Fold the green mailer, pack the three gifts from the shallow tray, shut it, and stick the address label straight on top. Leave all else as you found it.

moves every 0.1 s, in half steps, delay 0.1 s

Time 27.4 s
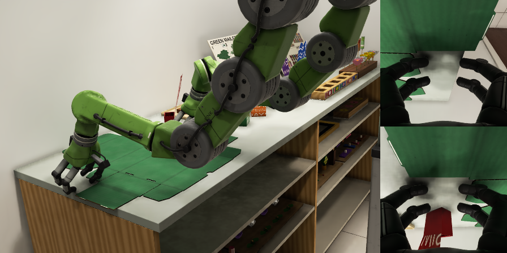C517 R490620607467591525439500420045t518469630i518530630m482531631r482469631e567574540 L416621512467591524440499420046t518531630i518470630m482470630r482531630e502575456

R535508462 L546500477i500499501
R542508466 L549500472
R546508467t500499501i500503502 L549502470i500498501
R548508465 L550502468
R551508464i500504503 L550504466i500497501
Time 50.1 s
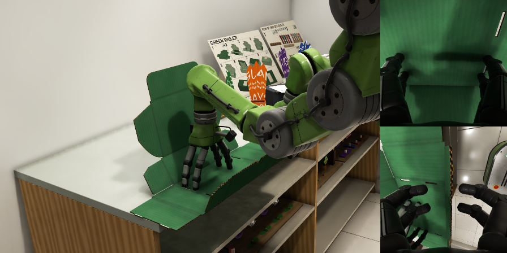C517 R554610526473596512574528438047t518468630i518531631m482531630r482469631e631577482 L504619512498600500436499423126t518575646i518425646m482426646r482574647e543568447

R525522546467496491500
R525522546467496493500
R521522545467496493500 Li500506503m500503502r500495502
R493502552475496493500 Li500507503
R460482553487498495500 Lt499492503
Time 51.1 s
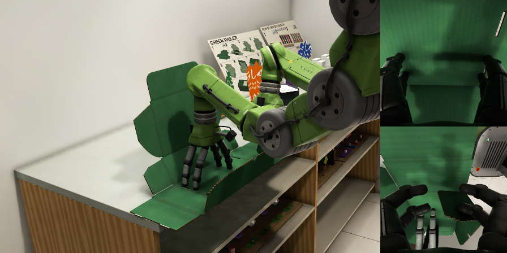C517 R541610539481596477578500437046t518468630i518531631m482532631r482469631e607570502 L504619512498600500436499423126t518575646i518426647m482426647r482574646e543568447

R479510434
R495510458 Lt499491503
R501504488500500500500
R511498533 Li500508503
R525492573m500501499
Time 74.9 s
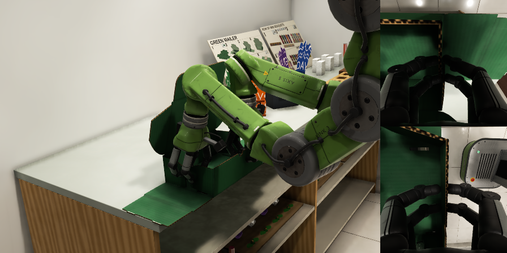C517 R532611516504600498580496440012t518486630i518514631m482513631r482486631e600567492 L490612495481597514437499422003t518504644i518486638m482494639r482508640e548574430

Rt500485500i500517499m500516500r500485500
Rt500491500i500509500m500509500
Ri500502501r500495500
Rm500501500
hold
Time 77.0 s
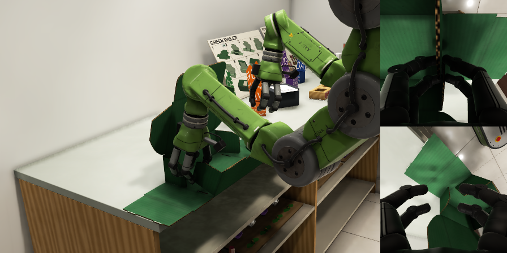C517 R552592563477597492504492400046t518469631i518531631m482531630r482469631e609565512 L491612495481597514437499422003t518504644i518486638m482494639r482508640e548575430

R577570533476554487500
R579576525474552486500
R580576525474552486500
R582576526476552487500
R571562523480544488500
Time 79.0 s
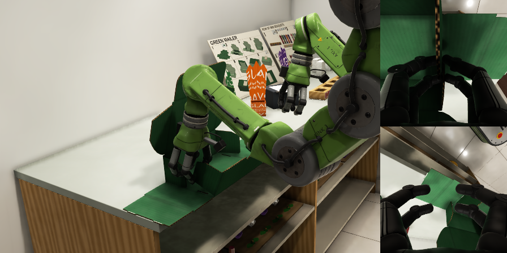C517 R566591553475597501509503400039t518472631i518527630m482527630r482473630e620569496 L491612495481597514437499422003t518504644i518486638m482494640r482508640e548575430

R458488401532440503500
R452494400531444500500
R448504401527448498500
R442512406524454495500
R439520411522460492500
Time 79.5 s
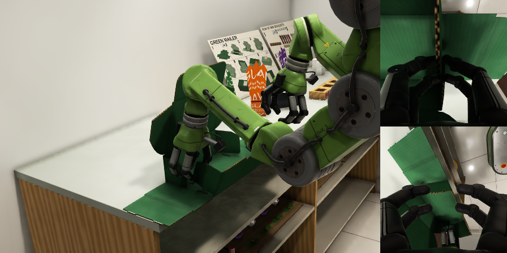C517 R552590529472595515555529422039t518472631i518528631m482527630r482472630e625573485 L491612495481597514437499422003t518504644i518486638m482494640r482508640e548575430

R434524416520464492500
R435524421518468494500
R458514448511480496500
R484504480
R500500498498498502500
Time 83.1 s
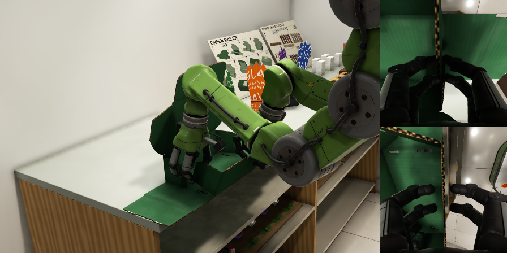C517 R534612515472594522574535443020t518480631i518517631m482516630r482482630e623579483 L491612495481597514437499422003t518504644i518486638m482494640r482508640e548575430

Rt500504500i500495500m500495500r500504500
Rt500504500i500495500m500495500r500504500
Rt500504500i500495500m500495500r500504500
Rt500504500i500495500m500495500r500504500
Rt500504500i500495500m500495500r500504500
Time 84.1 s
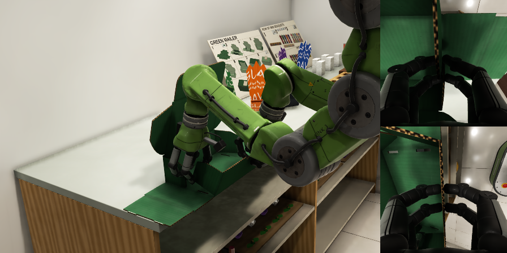C517 R534612515472593522574535443000t518491631i518507631m482508631r482491631e623579483 L491612495481597514437499422003t518504644i518486638m482494640r482508640e548575430

Rt500510492i500480485m500480487r500518487
Rt500512492i500480486r500519487
R500498498498500498500t500511492i500481486
R496496501492500488500
R489494506484500478500
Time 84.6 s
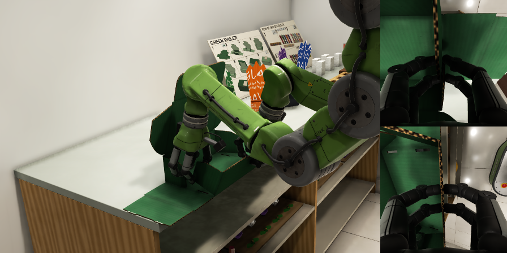C517 R534612515475595520575532442000t518491630i518505630m482506630r482491630e620578484 L491612495481597514437499422003t518504644i518486638m482494640r482508640e548575430

R486494509479500473500
R485496511478500471500
R485496511478500471500
R486496507477500473500
R493498505485500483500
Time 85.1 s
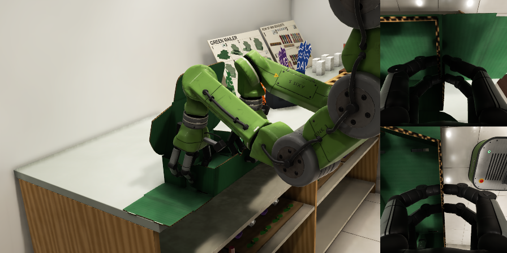C517 R531612518499600500580501439000t518491630i518505630m482506630r482491630e602570492 L490612495481597514437499422003t518504644i518486638m482493640r482508640e548575430

R498498502
R502498500500502498500
R502498498 L502498498
hold
hold
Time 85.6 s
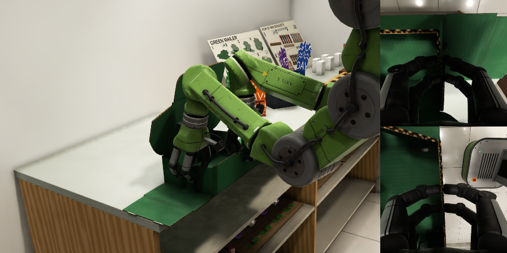C517 R531611518503600498579497439000t518491630i518505630m482506630r482492630e600568493 L490612495482597514437499422003t518504644i518486638m482493640r482508640e548575430

R502498498 L500496500
L498494502
R503498497
hold
R502500498
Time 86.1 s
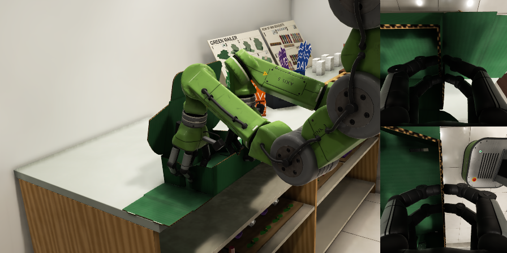C517 R531611517502600498579497439000t518491630i518505630m482506630r482491630e600568493 L490611495482597514437499422003t518504644i518486638m482493640r482508640e548574430

L502498500
Li500507501
Li500510498
Li500511497
Lt501499500i500513493
Lt501496500i500513493
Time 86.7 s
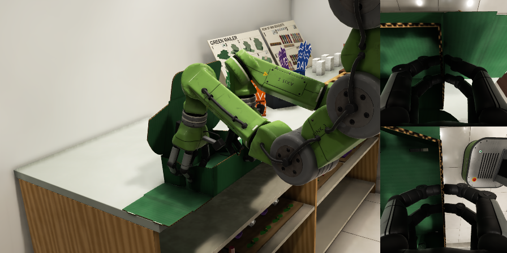C517 R531611518502600498579497439000t518491630i518505630m482506630r482491630e600569492 L490611495482597514437499422000t518506645i518491639m482493640r482508640e548574430

Lt501494499i500513493
Lt501491497i500513492
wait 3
Rt500506496i500490493m500490494r500511493
Rt500500501i500499500m500499500r500501500
Rt500499500i500501500m500501500r500499500
Rt500498500i500502500m500502500r500498500
Rt500498499i500502499m500502499r500498499
Rt500497500i500502500m500502500r500497500
Rt500492500i500511500m500510500r500492500
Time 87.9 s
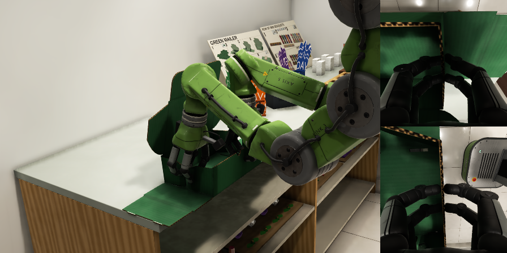C517 R531611518503600498579497439003t518489630i518508630m482508630r482489630e600568493 L490611496481597514437499422000t519507647i518493638m482493640r482508640e548574430

Rt500487500i500515500m500515500r500487500
Rt500484501i500519500m500518500r500483500
Rt500487500i500515500m500515500r500486500
Rt500493500
Rm500505500
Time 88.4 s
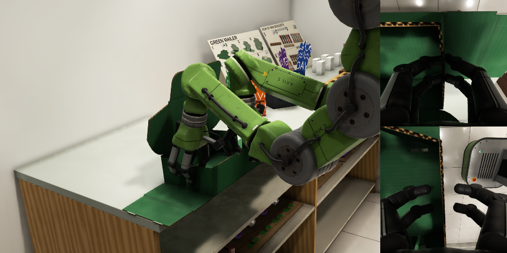C517 R531611518503600498579497439042t518470631i518528631m482528631r482471630e600568493 L490611496481597514437499422000t519507647i518493638m482493640r482508640e548574430

hold
Ri500501500
hold
hold
R506450509
R510404522
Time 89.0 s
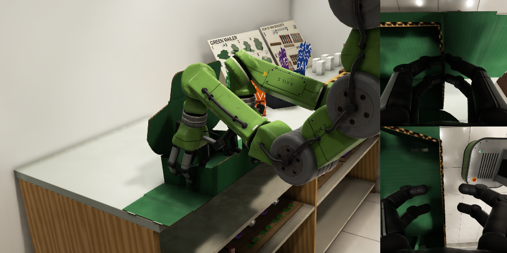C517 R531608518503600498579497439046t518469631i518531631m482531630r482469630e600567493 L490611496481597514437499422000t519507647i518493638m482493640r482508640e548574430

R517390536499506504500
R526406549497516505500
R532438572494534509500e521430525 Le498502502
R533470595491550512500e526450532 Le498504502
R530490609490558516500e518484541
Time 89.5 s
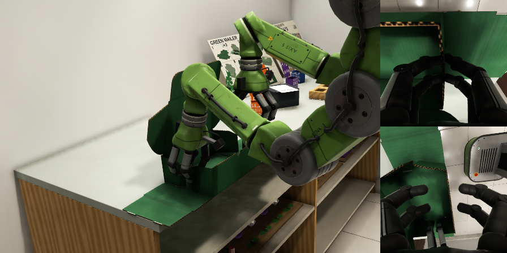C517 R537589534495600495564499423046t518469631i518531631m482531630r482469630e603551498 L490611495482597514437499422000t520507647i518493638m482493640r482508640e547575430

R527496614490558518500e510514547 Le500500502
R525496614492558519500e508516549
R530500607490560516500e510520549 Le498498502
R547520594488562510500
R563542577484562501500
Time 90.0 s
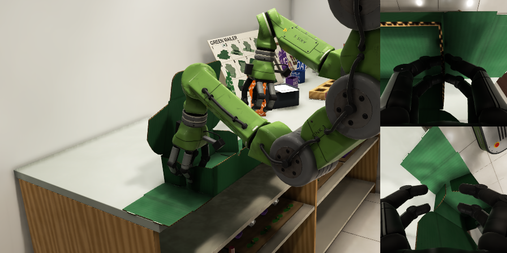C517 R546590562477597492515495401046t518469631i518531631m482531630r482469630e606555511 L490611496481597514437499422000t520507647i518493638m482493640r482508640e547575430

R575564553479560493500
R581574534478556489500
R584576528476552487500
R586576531477552485500
R584574530475552484500 L500500498
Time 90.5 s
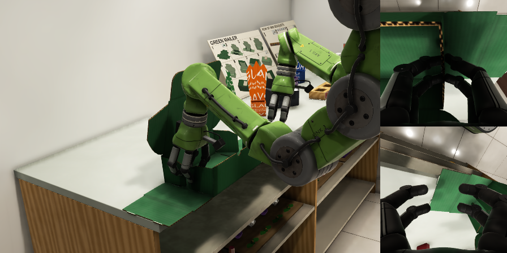C517 R567609573480596482464476410046t518469631i518531631m482531630r482469630e613562516 L490611496481597514437499422000t520507647i518493638m482493640r482508640e547575430

R574568526476548487500
R548542516486532491500
R518516504
hold
hold
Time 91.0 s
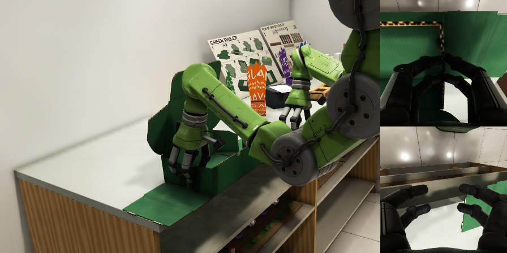C517 R577618576481595475443469424046t518469631i518531631m482531630r482469630e616564519 L490611496481597513437499422000t520507647i518493638m482493640r482508640e547575430

hold
hold
hold
R503532497
R503568495
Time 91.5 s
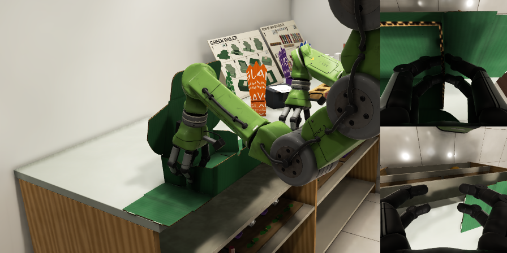C517 R577620576481595476443470424046t518469631i518531631m482531630r482469630e616565519 L490611496481597514437499422000t520507647i518493638m482493640r482508640e547575430

R504586493
R502584492
R494572482
R484548472
R480500469
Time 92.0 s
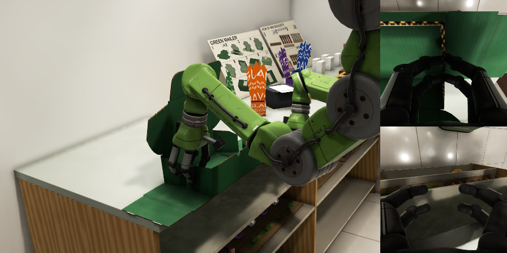C517 R576640573481595475443469424046t518469631i518531631m482531630r482469630e616571517 L490611496481597513437499422000t519507647i518493638m482493640r482508640e547575430

R482454472
R478422479
R472416480
R463416482
R455418482
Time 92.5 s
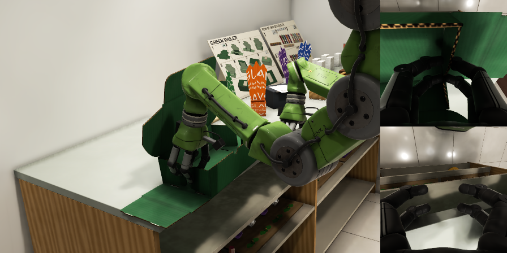C517 R569623568481595477443470424046t518469631i518531631m482531630r482469630e615568513 L490611495481597514437499422000t519507647i518494637m482494640r482508640e547575430

R449422481
R450428483
R468454489m500501500
hold
hold
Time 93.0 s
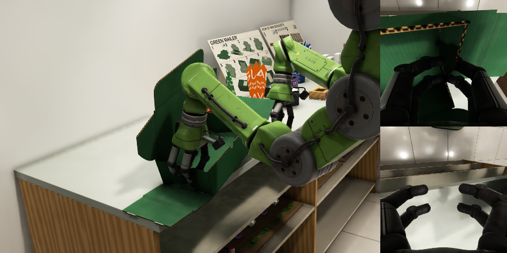C517 R560610565482595476443470424046t518469631i518531631m482531630r482469630e611563515 L490611495481597514437499422000t519507647i518495636m482494640r482509641e547575430

hold
R522522505
R539548508e518512494
R545562512
R540560513
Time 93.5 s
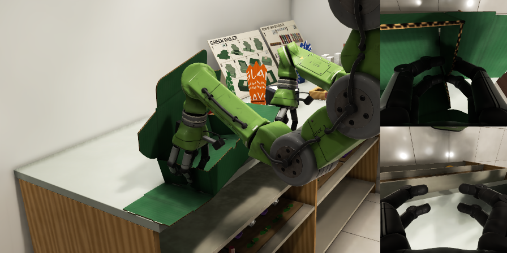C517 R566618566481595475443469424046t518469631i518531631m482531630r482469630e614565514 L490611496482597514437499422000t520507647i518494637m482494639r482508641e548574430

R536562512
R532564511
R537556518
R541536527
R543490530 Lt498496497
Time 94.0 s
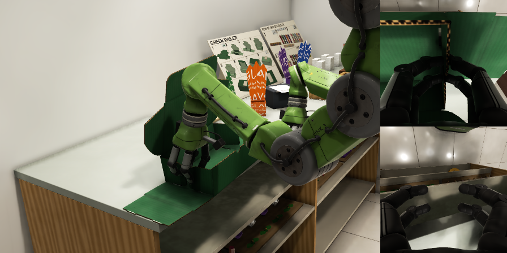C517 R576632571481595475443469424046t518469631i518531631m482531630r482469630e617569515 L490611496481597514437499422000t520507647i518494637m482494639r482508641e548574430

R535442530 Lt497494495
R518410520 Lt497491492
R500396508 Lt498487491
R485390495502500498500 Lt499483491
R471396482504500499500 Lt500481492
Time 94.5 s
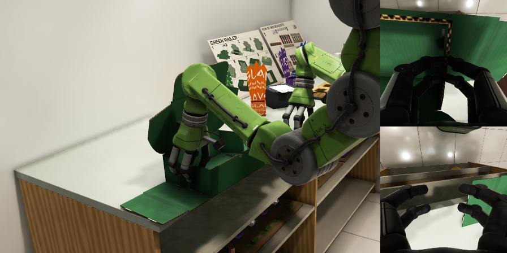C517 R579612576481595477443470424046t518469631i518531631m482532630r482469630e617562518 L490612496481597513437499422000t517508644i518495636m482494640r482508641e547574430

R448414466511500498500
R426434455515500499500
R412452444516500499500
R411460440518500500500
R409464438518500500500
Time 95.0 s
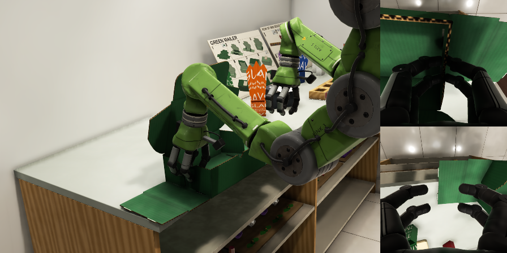C517 R561595565482598490442482421046t518469631i518531631m482532630r482469630e612560510 L490611496481597513437499422000t517505645i518492637m482494640r482508641e547574430

R405462439518500500500
R403462438518500500500
R404460441518500500500
R411464440518500500500
R420466442518500500500
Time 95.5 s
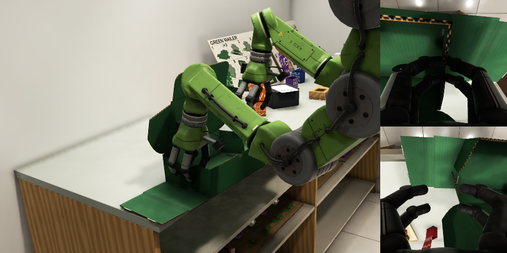C517 R536586551484598508442497419046t518469631i518531631m482532630r482469630e601559504 L490611496481597513437499422000t517505645i518492637m482494640r482508641e547574430

R451480461512500501500
hold
hold
R504498501
hold
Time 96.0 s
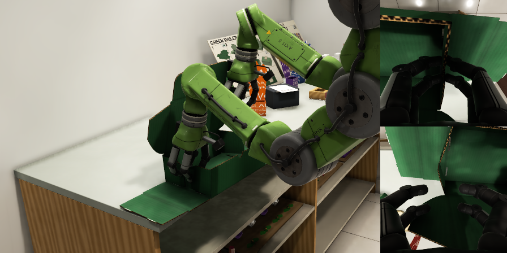C517 R529584546484598513442501419046t518469631i518531631m482532630r482469630e597559502 L490611496481597513437499422000t517505645i518492637m482494640r482508641e548574430

hold
hold
R511534494502506502500
R521570490502514502500e533542480
R521586486502514502500
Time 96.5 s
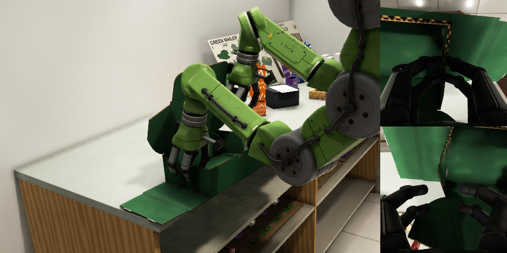C517 R531591545484598514438501422046t518469631i518531631m482532630r482469630e600563500 L490612495482597513437499422000t517505645i518492637m482494640r482508641e548574430

R517578489502512502500
R512572492
R507566497
R504560499
R502554500
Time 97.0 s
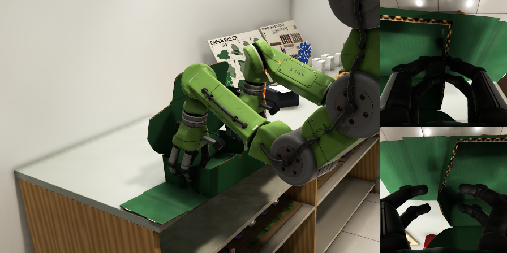C517 R533609544484597515434501425046t518469631i518531631m482532630r482469630e606572496 L490611496481597513437499422000t517505645i518492637m482494640r482508641e547574430

R502532500
hold
R502500498
hold
R499498496
